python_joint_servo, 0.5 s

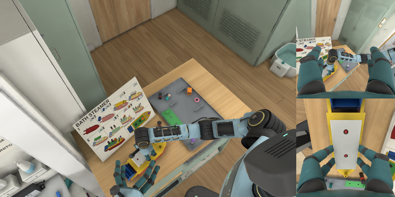R joints 33 7 -39 75 25 -98 55, 496 -88 93, 0 -1 -100, 94 -35 0, 49, tips 19 -32 130, 19 34 131, -19 34 131, -19 -32 131. L joints 22 50 -8 131 -73 54 -97, 415 74 493, 25 -95 -18, -87 -30 38, 112, tips 19 66 131, 19 -66 131, -19 -66 131, -19 66 131. Torso joints 851. Base. Camera 254 215 1241, 28 -45 -85, -89 -45 -6
right.servo_j([0.575, 0.124, -0.680, 1.307, 0.435, -1.703, 0.965])
right.gripper.move(0.049)
right.move_thumb(0.019, -0.032, 0.130)
right.move_index(0.019, 0.034, 0.131)
right.move_middle(-0.019, 0.034, 0.131)
right.move_ring(-0.019, -0.032, 0.131)
left.servo_j([0.375, 0.874, -0.147, 2.292, -1.276, 0.946, -1.694])
left.gripper.move(0.112)
left.move_thumb(0.019, 0.066, 0.131)
left.move_index(0.019, -0.066, 0.131)
left.move_middle(-0.019, -0.066, 0.131)
left.move_ring(-0.019, 0.066, 0.131)
torso.move(0.851)
base.move(0.000, 0.000, 0.000)

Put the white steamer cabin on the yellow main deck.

right.servo_j([0.568, 0.118, -0.686, 1.269, 0.427, -1.662, 0.957])
right.gripper.move(0.034)
right.move_thumb(0.019, -0.012, 0.125)
right.move_index(0.019, -0.001, 0.118)
right.move_middle(-0.019, 0.000, 0.121)
right.move_ring(-0.019, 0.000, 0.119)
